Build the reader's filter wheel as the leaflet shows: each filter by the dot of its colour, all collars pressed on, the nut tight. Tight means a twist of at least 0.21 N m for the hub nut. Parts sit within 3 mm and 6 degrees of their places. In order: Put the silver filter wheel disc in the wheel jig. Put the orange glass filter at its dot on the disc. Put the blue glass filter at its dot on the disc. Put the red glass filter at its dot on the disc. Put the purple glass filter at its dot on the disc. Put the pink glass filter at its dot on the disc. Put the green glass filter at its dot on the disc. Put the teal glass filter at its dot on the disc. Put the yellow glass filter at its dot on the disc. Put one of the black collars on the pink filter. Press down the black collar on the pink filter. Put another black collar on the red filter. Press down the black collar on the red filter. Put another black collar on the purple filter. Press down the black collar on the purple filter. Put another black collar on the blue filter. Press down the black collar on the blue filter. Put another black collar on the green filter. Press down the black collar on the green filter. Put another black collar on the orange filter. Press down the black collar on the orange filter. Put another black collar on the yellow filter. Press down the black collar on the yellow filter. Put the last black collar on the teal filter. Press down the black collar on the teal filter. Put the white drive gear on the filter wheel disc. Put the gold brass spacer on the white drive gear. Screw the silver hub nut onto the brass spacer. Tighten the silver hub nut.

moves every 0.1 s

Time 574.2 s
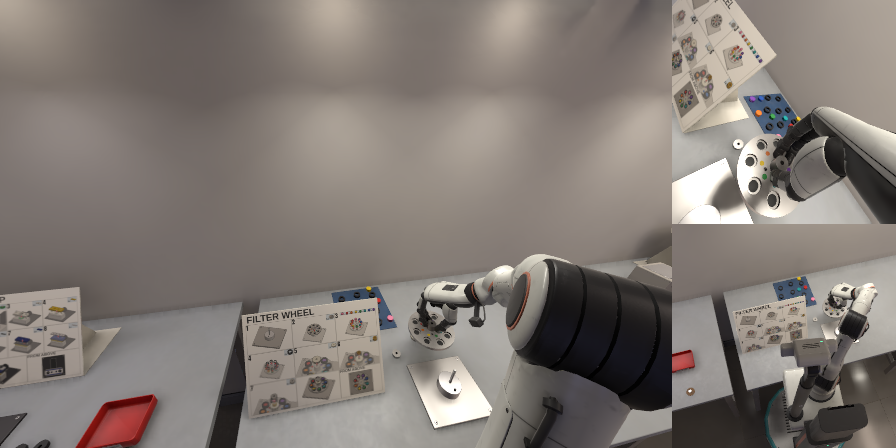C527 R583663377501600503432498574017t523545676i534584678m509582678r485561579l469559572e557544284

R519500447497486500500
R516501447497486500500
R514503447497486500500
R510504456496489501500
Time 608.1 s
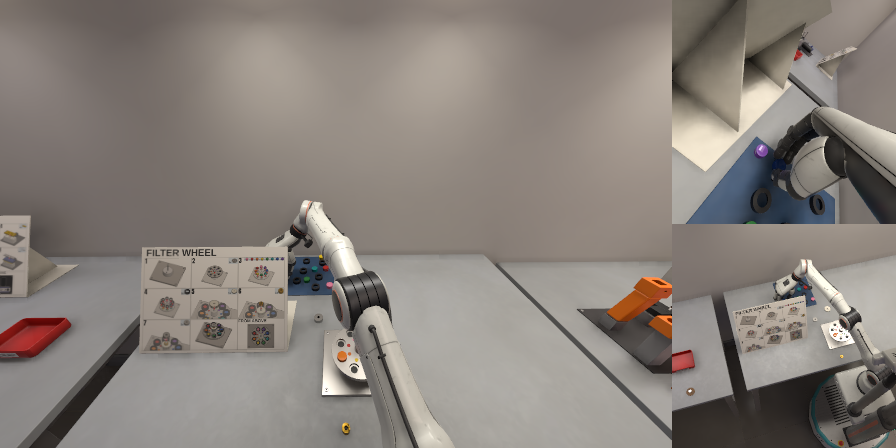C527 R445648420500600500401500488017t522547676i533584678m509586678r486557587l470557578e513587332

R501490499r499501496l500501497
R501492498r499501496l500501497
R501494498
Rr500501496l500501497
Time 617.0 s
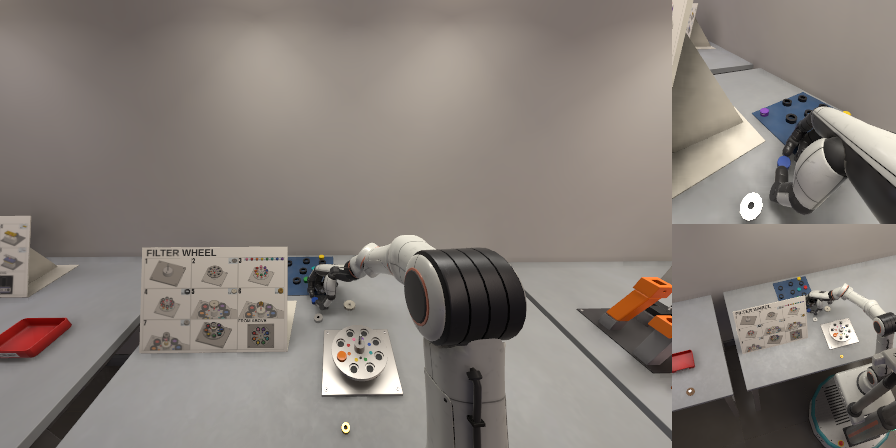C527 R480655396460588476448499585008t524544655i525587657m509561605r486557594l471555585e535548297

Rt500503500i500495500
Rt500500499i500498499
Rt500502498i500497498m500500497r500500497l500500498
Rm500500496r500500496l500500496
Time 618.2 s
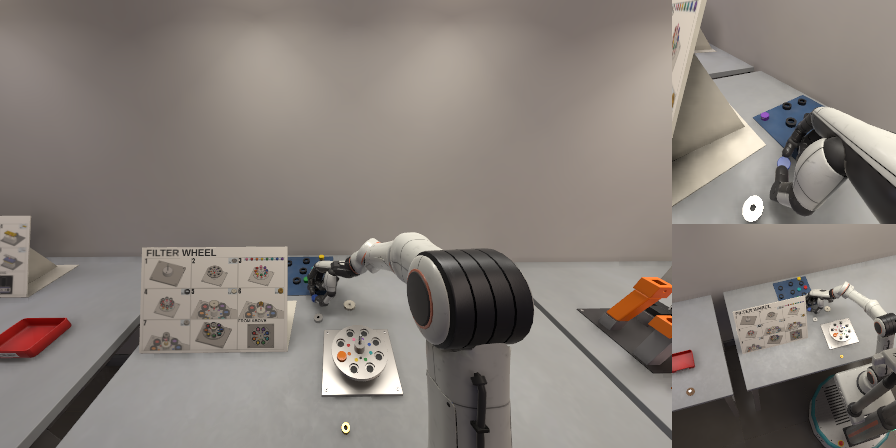C527 R480651395459588475448500585007t524545655i525585656m509563595r486559584l469558576e536547295

hold
hold
hold
hold
R504498501501501498500
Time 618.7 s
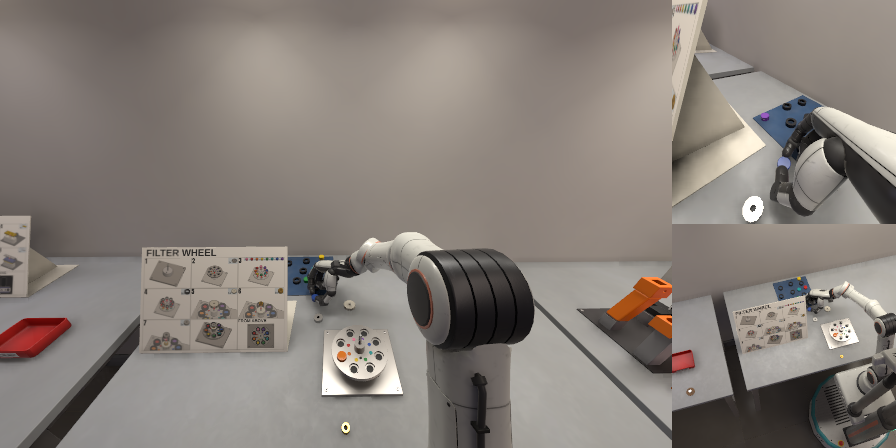C527 R480651395460588475448500585007t524545655i525584656m509563593r486559583l469558575e536547295

R508497502503502496500
R513496504505503492500r500501499l501500499
R518496506506504489500
R522495508507504486500t501505499m500501499
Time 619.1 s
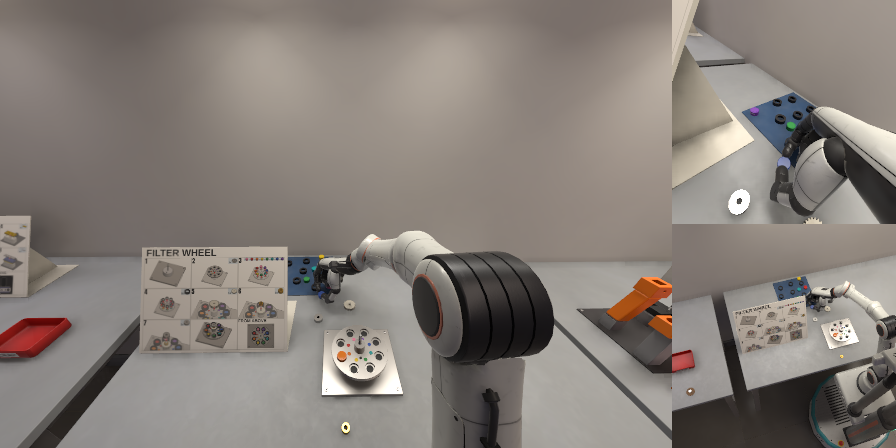C527 R487650399470594483452500588007t524545655i525584656m509563593r486560582l469558575e536545291

R525495509508505484500t501505498i501496498m500501498r500501498l500501499
R525495510509505483500t501506498i501495498m500501497l500501498
R524496510508505483500t501507497i501494498r500501498
R524497510508505483500i501493497m500500498
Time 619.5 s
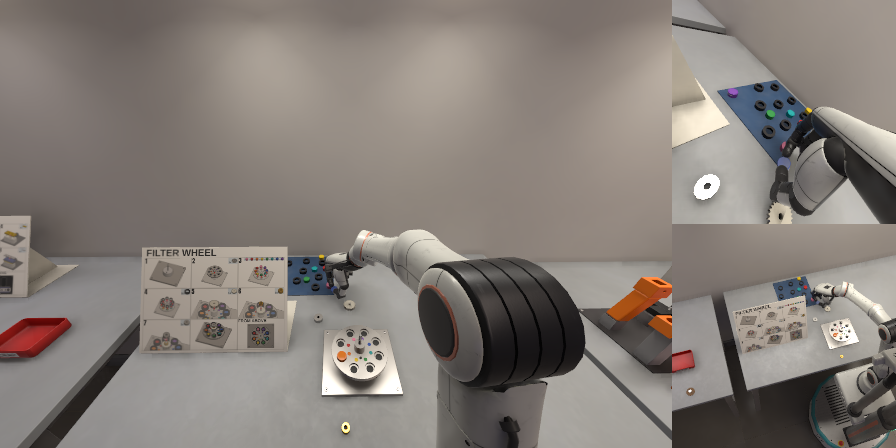C527 R499649404493600496460500592008t525545655i525584657m509564590r486560580l469559573e535543285

R524498511508505483500t501508497r500501499
R523499510507505483500
R521499509506504484500
R521499509505504484500
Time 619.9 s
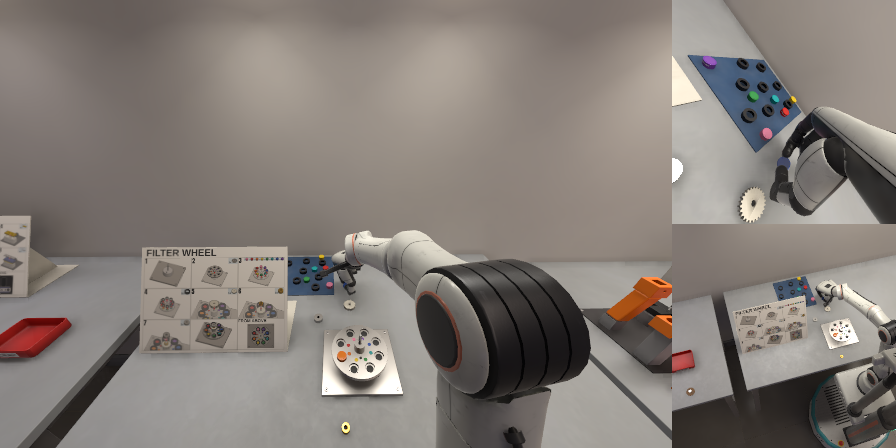C527 R510649409516599506467500594008t525545655i525584657m509564589r486561580l469559573e534542283

R520500509505504485500
R520500509505504485500
R521501509505505484500
R522501510505505483500
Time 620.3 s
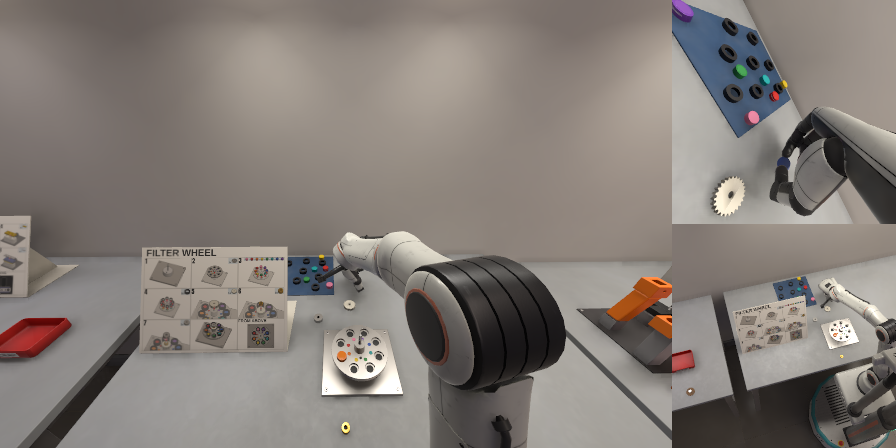C527 R520649414538592510474500596008t525545655i525584657m509564589r486561580l469559573e532543285

R524501512505505482500
R525501512504505481500
R525501513504505481500
R525501513504505481500
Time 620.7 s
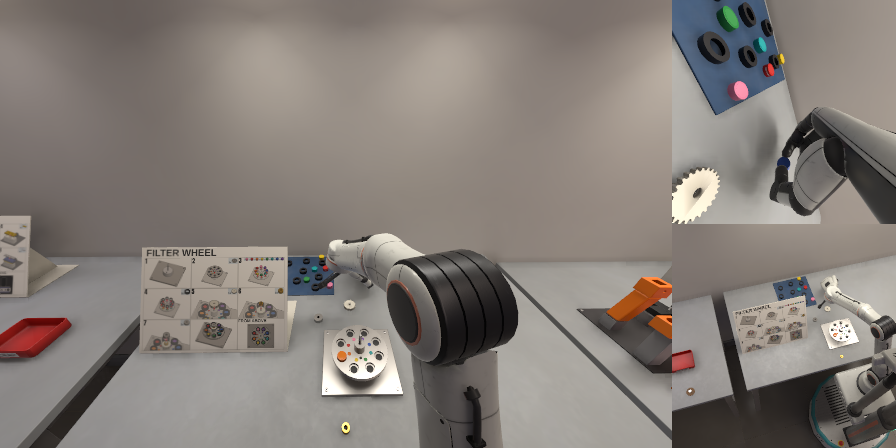C527 R531649419558580511480501598008t525545655i525584657m509564589r486561580l469559573e529546292

R523502511504505482500
R521502510503504484500
R516501507502503488500
R511500505502502492500
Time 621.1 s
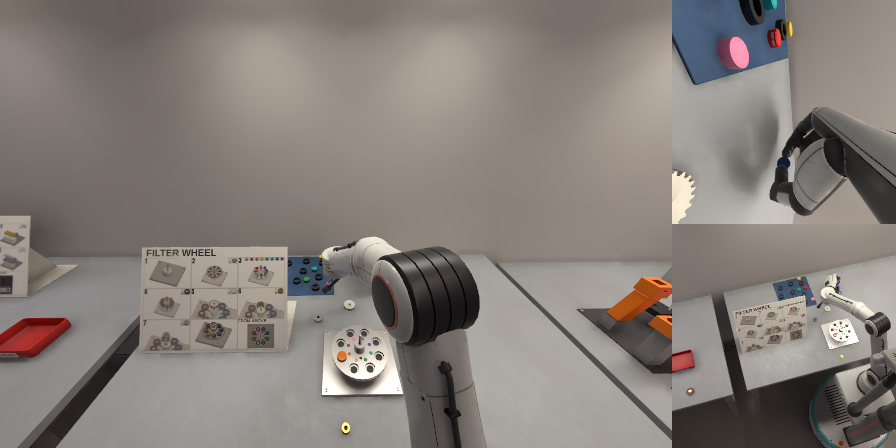C527 R540650424575566510487500599008t525545655i525584657m509564589r486561580l469559573e526550300

R506505502501501495500
R503511500t500507497i501494497
R501510499
R501507499t500504498i501497499
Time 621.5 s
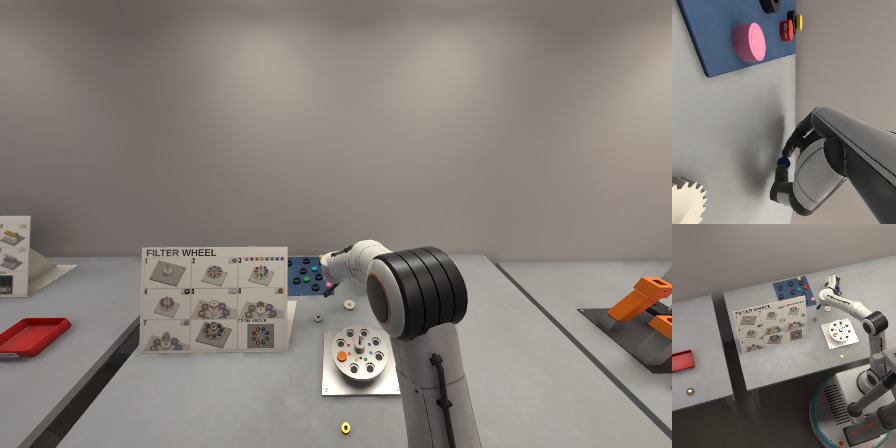C527 R542653425578562509488500599008t524545655i525585657m509564589r486561580l469559573e525552303

R501505499m500500501
R501504499m500500502r499500501l501500501
R501503498
hold
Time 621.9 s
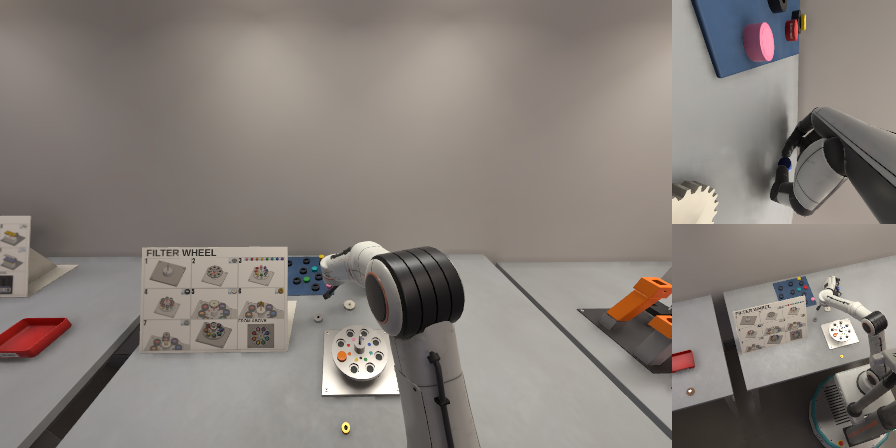C527 R542655425578562509488500599008t524545655i526585657m509564591r485561581l469559573e525553304

R501500499i500496498
Rt501505498i501495498m500500499
Rt501506498r500500499l500500499
Rt501507497i501494497
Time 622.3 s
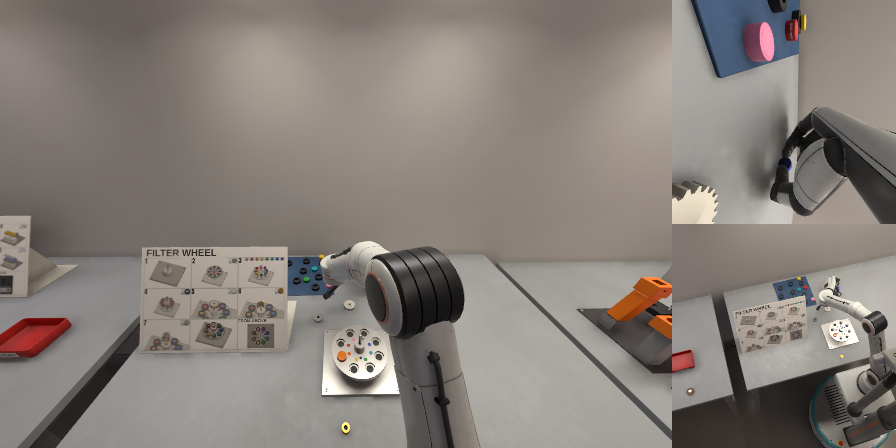C527 R542655425578562509488500599008t524545655i526585657m509564590r485561581l469559573e525553304

Rt501508497i501493497m500500499r500501498
hold
R501501499t501506498i501494498
Rt500502499i500498499r500499500
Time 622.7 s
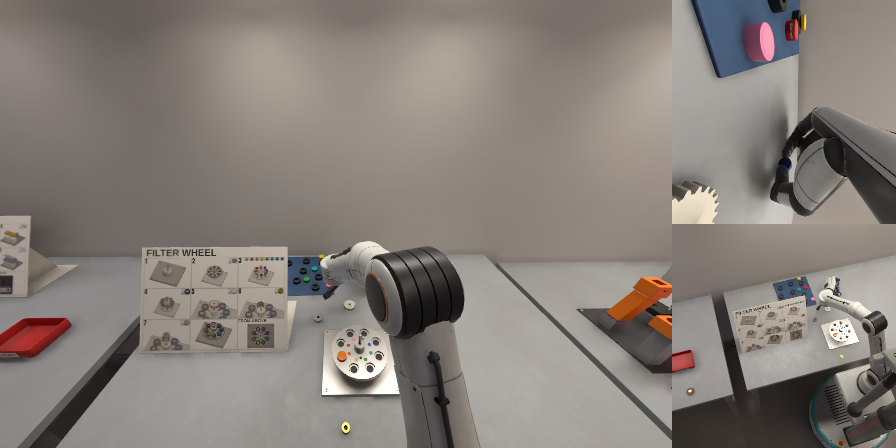C527 R542655425578562510488500599008t524545655i526585657m509564590r485561580l469559572e525553304

Rt500499500i500501500m500500501r500499501
hold
Rt500498500i500503500
Rt500497500i499504500
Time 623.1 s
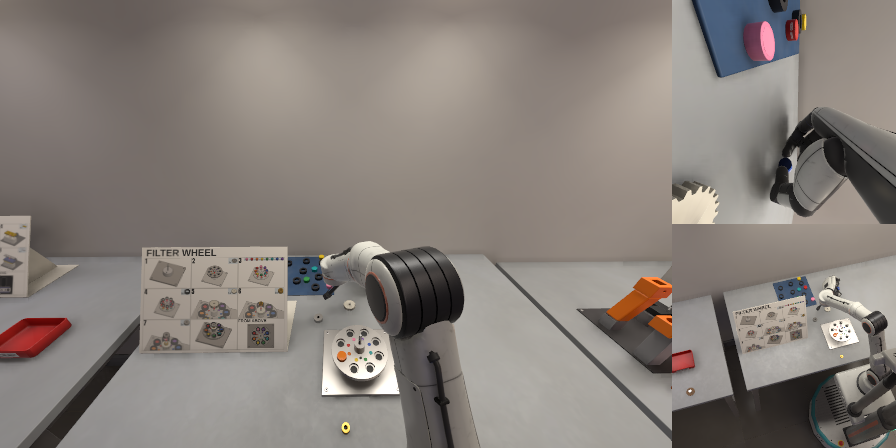C527 R542655425578562509488500599010t524544655i526585656m509564590r486560580l469559573e525553304

Rt500494500i499508501m500500501r500500501l500499501
Rt501494501i499509501m500499507r500497504l501498505
Rt501495501i499508501m500500508r500497509l501498504
Rt501497500i499506500m500500509r500498508l501498508
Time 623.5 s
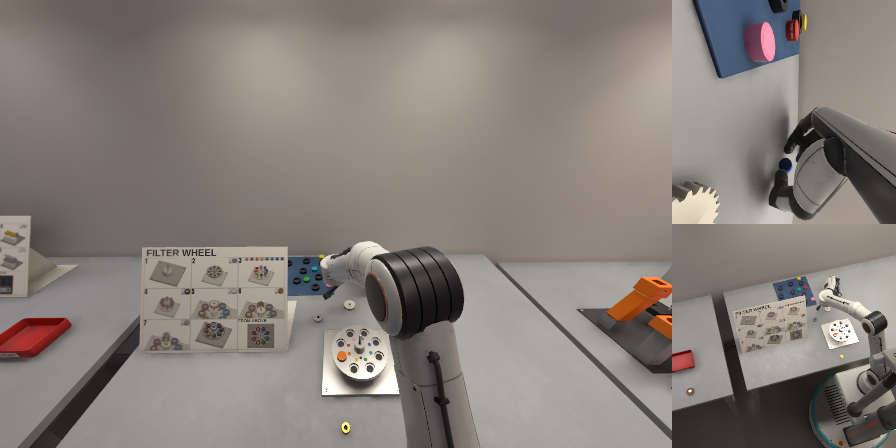C527 R542655425578562509488500599019t523538655i524595657m509563597r486557587l469557577e525553304

Rm500499508
R501499499m500499506r500500503l501499506
R501497499t501501500i500500501m500499504r500500504l501500504
R502496499500500505500t501504500i500499500l501500502
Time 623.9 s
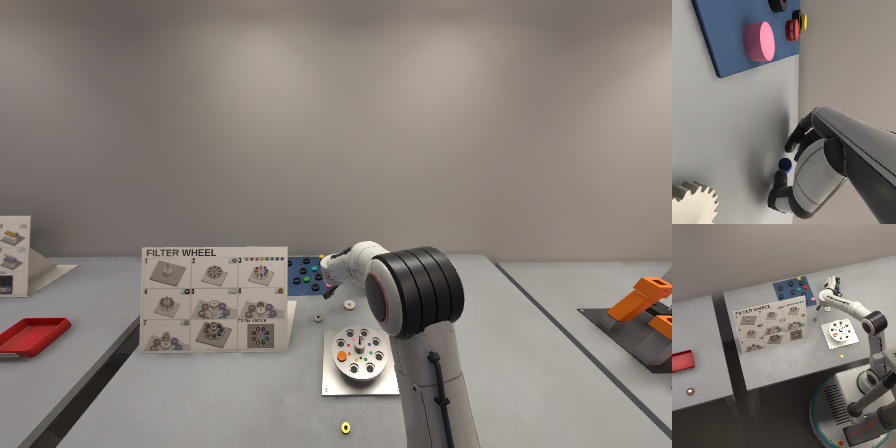C527 R542655424577563509488500599021t524537654i524597657m509562605r486557592l470556584e525553304

R502495499499500510500t501507499i501496499m500500497r500500499l501500498
R503495499498500514500t500508498i501493497m500499495r500500496l501500496
R503496499498500517500t499498500i500499500m500500501r500500501l500500501
R503496499499501518500t500499500i500499500m500500502r500500501l500500501
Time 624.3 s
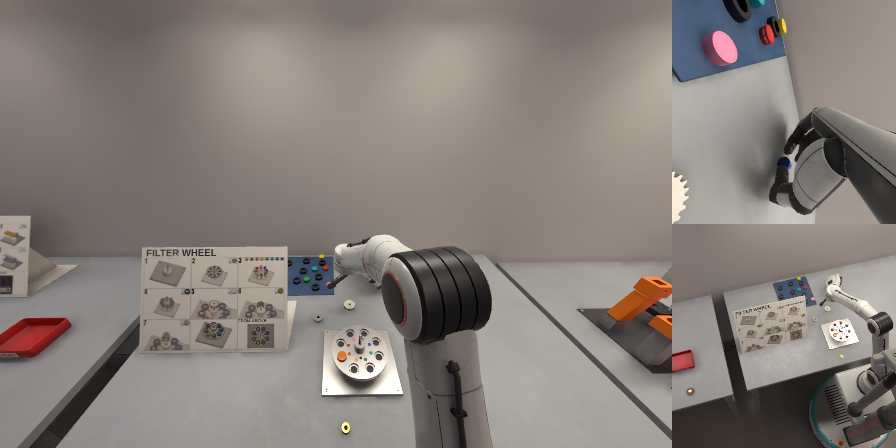C527 R542654424562578507488501599013t524542653i524593655m509561603r486557592l470556583e529550300

R503497499499501519500t500495502i500502502m500500503r500500503l500500503
R503497500498500519500t500498501i500501501m500500502r500500502
R504497500498500519500
R503497500498500518500
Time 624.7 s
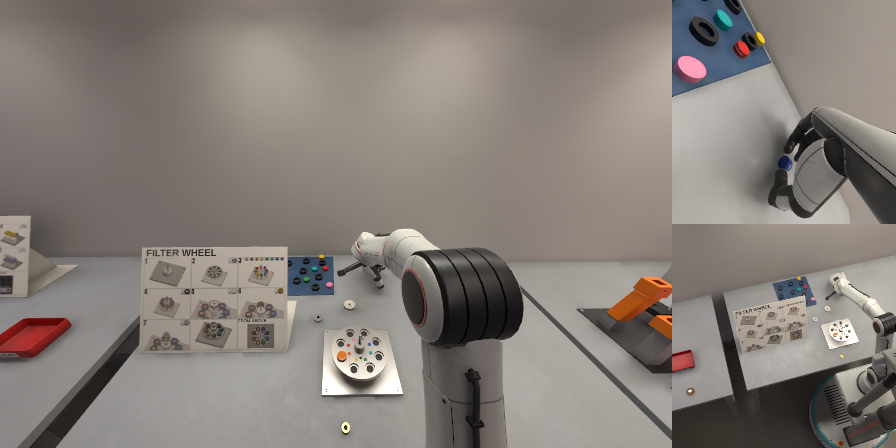C527 R541655424538592504488501599017t524539655i524594657m509561606r486557594l470556585e534547297

R503497500499500517500
R503498500499500516500
R503498499499501515500
R503499499498501516500
